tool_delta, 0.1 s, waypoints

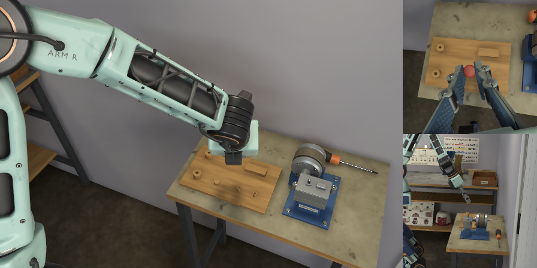R 36 621 544, 6 86 51, 100 -2 -9, 19. Base. Camera 773, -5 71 70, 100 8 0

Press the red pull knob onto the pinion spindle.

R498549477481500532482 B500500500
